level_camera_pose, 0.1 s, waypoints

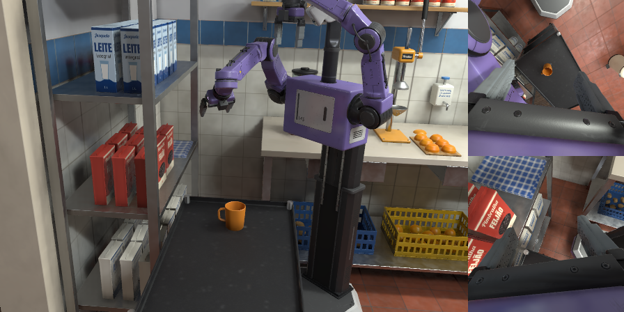R -63 420 1629, -21 70 69, 92 -9 38, 94. L 205 158 1642, 0 100 0, 65 0 -76, 94. Camera 1651, 1 35 94, 100 -3 0
R484605657479570569592491538094 L551540661500600500565500424094

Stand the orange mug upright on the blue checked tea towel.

R484610653465563569585490552094
